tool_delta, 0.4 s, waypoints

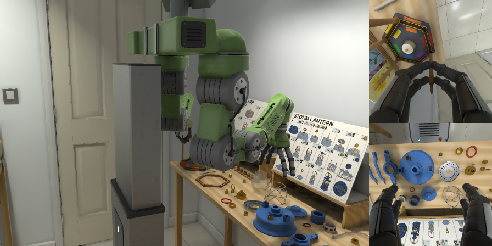R 374 416 1174, 0 100 0, -39 0 92, 126, tips 18 -74 147, 18 74 147, -18 74 147, -18 -74 147. L 2 467 1779, -4 96 26, -99 0 -12, 0, tips 18 7 146, 18 -4 146, -18 -9 146, -18 14 146. Base. Camera 1431, 0 20 98, 100 -2 0

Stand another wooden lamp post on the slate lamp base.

R500500500500500500500 L505498506t500490496i500515493m500516493r500484494 B500500500
